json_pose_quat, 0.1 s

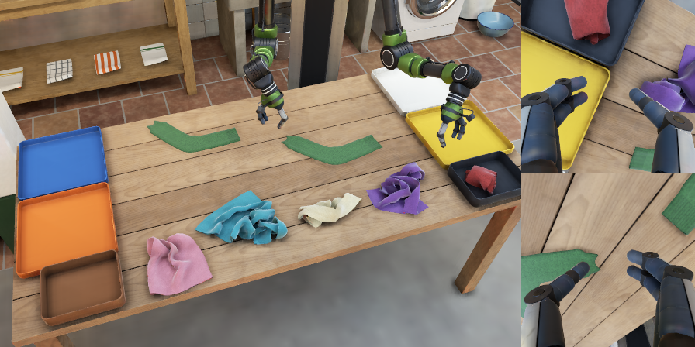R 494 -177 119, 0 0 -100, -47 -88 0, 49, tips 0 -34 145, 12 33 147, -12 33 147. L 575 485 143, 21 18 -96, 64 -77 0, 55, tips 0 37 146, 12 -36 146, -12 -35 147. Base. Camera 1912 -125 1393, -67 -5 -74, -6 100 0
{"right": {"position": [0.494, -0.177, 0.119], "rotation": [0.002, 0.970, -0.242, -0.001], "gripper": 0.049, "thumb": [0.000, -0.034, 0.145], "index": [0.012, 0.033, 0.147], "middle": [-0.012, 0.033, 0.147]}, "left": {"position": [0.575, 0.485, 0.143], "rotation": [0.049, -0.931, -0.336, -0.132], "gripper": 0.055, "thumb": [0.000, 0.037, 0.146], "index": [0.012, -0.036, 0.146], "middle": [-0.012, -0.035, 0.147]}, "base": [0.000, 0.000, 0.000]}

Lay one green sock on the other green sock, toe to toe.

{"right": {"position": [0.491, -0.145, 0.111], "rotation": [-0.002, 0.972, -0.236, -0.002], "gripper": 0.050}, "left": {"position": [0.548, 0.428, 0.143], "rotation": [0.035, -0.941, -0.323, -0.097], "gripper": 0.050, "thumb": [0.000, 0.033, 0.145], "index": [0.012, -0.032, 0.146], "middle": [-0.012, -0.031, 0.147]}}
